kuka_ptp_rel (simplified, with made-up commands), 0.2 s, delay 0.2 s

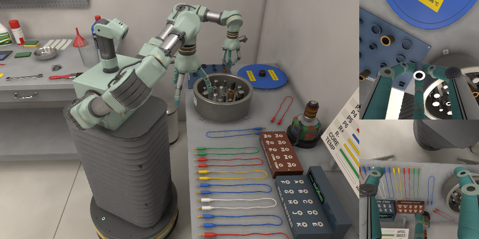R joints 126 13 -79 88 -105 137 123, 383 -8 1163, 0 0 -100, 0 100 0, 142, tips 0 -82 147, 71 41 147, -71 41 147. L joints -4 115 0 89 -98 105 -39, 363 582 993, 0 0 -100, 100 -9 0, 17, tips 0 16 145, 14 -8 145, -14 -9 145. Torso joints 257. Base. Camera 754 -776 1707, -37 69 -63, 89 45 -2

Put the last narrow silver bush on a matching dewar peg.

R: PTP_REL {A1 0.21, A2 -0.08, A3 -0.08, A4 -0.26, A5 0.04, A6 0.14, A7 -0.24}
L: PTP_REL {A1 -4.39, A2 1.56, A3 6.01, A4 3.44, A5 1.48, A6 -1.24, A7 7.38}
L: GRIP(1.9)
SET_torso({t1 -1.4})
